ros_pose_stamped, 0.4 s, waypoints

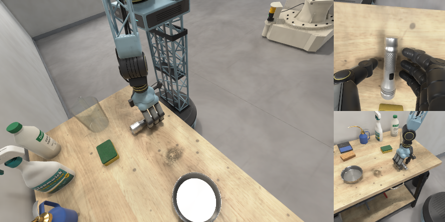R 400 481 29, 4 0 -100, -1 100 0, 52, tips 0 -39 176, 30 36 178, 0 36 178, -30 36 178. Camera 558 922 581, -33 -56 -76, -77 63 -13
pose: {position: {x: 0.4002, y: 0.4808, z: 0.0295}, orientation: {x: -0.007, y: 1.000, z: 0.000, w: 0.020}}
gripper: {position: 0.0519}
thumb: {thumb_x: 0.0000, thumb_y: -0.0388, thumb_z: 0.1758}
index: {index_x: 0.0303, index_y: 0.0364, index_z: 0.1779}
middle: {middle_x: 0.0000, middle_y: 0.0364, middle_z: 0.1779}
ring: {ring_x: -0.0303, ring_y: 0.0364, ring_z: 0.1779}

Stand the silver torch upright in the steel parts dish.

pose: {position: {x: 0.4009, y: 0.4822, z: 0.0271}, orientation: {x: -0.007, y: 1.000, z: 0.001, w: 0.021}}
gripper: {position: 0.0506}
thumb: {thumb_x: 0.0000, thumb_y: -0.0369, thumb_z: 0.1757}
index: {index_x: 0.0303, index_y: 0.0346, index_z: 0.1779}
middle: {middle_x: 0.0000, middle_y: 0.0346, middle_z: 0.1779}
ring: {ring_x: -0.0303, ring_y: 0.0346, ring_z: 0.1779}
